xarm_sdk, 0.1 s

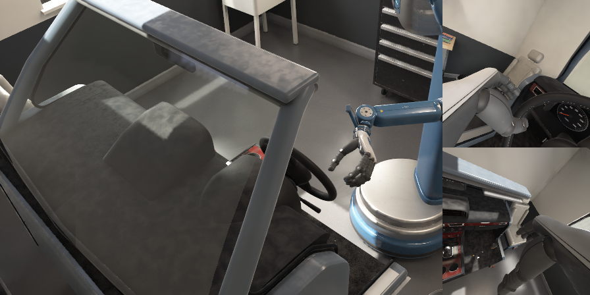R 841 7 1772, 0 0 -100, 100 0 0, 136, tips 21 -15 175, 30 148 177, 6 149 178, -18 150 173, -40 147 146. L 478 700 1155, 74 55 -40, 55 -83 -12, 68, tips 21 -22 177, 30 -111 178, 6 -111 178, -18 -112 172, -40 -115 155. Camera 672 2044 2513, 13 -74 -66, -99 -6 -13
right.set_servo_cartesian([841.3, 6.9, 1772.1, -179.9, 0.1, 90.0])
right.set_gripper_position(850)
right.move_thumb(21.2, -15.4, 175.3)
right.move_index(29.9, 148.4, 177.0)
right.move_middle(5.6, 149.1, 178.0)
right.move_ring(-17.8, 149.7, 172.7)
right.move_little(-39.9, 147.0, 145.9)
left.set_servo_cartesian([477.9, 699.7, 1155.0, -163.6, -65.6, 18.8])
left.set_gripper_position(422)
left.move_thumb(21.0, -21.9, 176.6)
left.move_index(29.9, -110.7, 178.0)
left.move_middle(5.9, -110.8, 178.1)
left.move_ring(-18.2, -111.8, 172.5)
left.move_little(-39.5, -114.5, 155.3)

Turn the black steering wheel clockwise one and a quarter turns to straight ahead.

right.set_servo_cartesian([841.7, 7.0, 1772.3, -179.9, 0.1, 90.1])
left.set_servo_cartesian([482.2, 726.9, 1151.8, -167.2, -67.5, 23.6])
left.set_gripper_position(420)
left.move_thumb(21.2, -22.3, 176.6)
left.move_ring(-18.2, -111.9, 172.5)
left.move_little(-39.5, -114.7, 155.3)
